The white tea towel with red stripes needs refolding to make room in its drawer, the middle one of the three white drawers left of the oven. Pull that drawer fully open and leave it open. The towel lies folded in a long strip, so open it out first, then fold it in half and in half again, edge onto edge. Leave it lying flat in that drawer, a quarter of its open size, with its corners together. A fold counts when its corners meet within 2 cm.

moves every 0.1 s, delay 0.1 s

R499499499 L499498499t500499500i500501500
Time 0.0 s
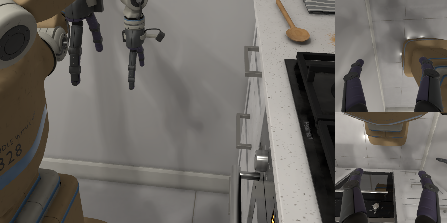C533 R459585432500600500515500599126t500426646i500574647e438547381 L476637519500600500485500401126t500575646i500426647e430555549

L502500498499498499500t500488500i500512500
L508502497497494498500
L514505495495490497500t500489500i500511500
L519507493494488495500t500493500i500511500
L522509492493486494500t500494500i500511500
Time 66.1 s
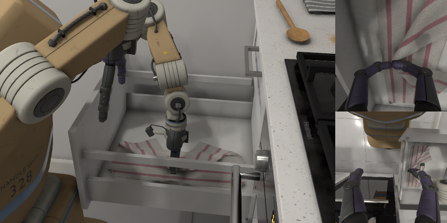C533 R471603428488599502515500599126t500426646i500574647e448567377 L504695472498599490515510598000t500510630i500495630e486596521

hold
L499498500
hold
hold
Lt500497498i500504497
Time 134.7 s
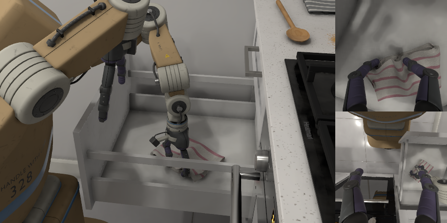C533 R471603428488599502515500599126t500426646i500574647e448567377 L506697480500600501445500584054t500535644i500464646e487599522

Lt500502497i500496500
Lt500502498i500496500
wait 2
Lt500514506i500488500
Lt500521506i500482500
Lt500519505
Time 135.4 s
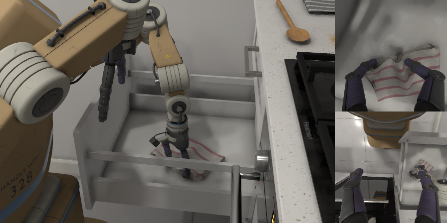C533 R471603428488599502515500599126t500426646i500574647e447567377 L506697480500600501445499584067t500541641i500457646e487599521

hold
Lt500504500
Lt500502500
Lt500502500
Lt500493500i500506500
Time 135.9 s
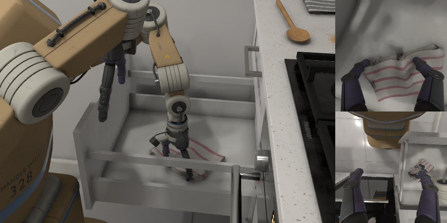C533 R471603428488599502515500599126t500426646i500574647e447567377 L506697480500600501445499584102t500560646i500441646e487599521

L499496500t500486500i500513500
L499491500t500488500
L499486499t500492500i500506500
L499484500500499500500t500503500i500506500
L495485503500496501500t500492500i500523498
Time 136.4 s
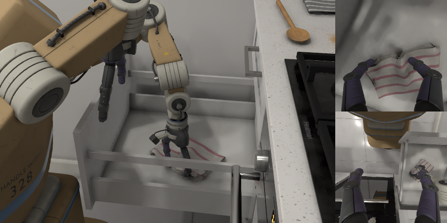C533 R471603428488599502515500599126t500426646i500574647e447567377 L506694480500600501445499584079t500548646i500452646e486597522

L491488506500493501500t500501500i500501500
L488493509500491500500i500501500
L487497510500490500500t500502500i500489501
L489504508500492500500
L493509505500495500500
